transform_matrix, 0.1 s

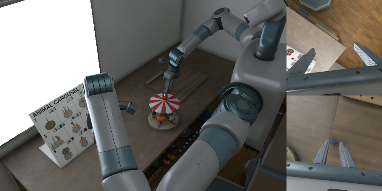R 541 -314 804, 17 -2 -99, -9 -100 0, 32. L 384 481 1154, 0 0 -100, -55 83 0, 128. Base. Camera 19 877 1818, 39 -67 -63, -86 -50 -1
right matrix: 0.982 -0.090 0.165 0.541 -0.089 -0.996 -0.015 -0.314 0.166 0.000 -0.986 0.804; gripper: 0.032
left matrix: -0.834 -0.552 0.003 0.384 -0.552 0.834 0.000 0.481 -0.002 -0.001 -1.000 1.154; gripper: 0.128
base: 0.000 0.000 0.000

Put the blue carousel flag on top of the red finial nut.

right matrix: 0.982 -0.086 0.168 0.541 -0.085 -0.996 -0.014 -0.314 0.168 -0.001 -0.986 0.787
left matrix: -0.834 -0.552 0.002 0.384 -0.552 0.834 0.000 0.481 -0.002 -0.001 -1.000 1.154
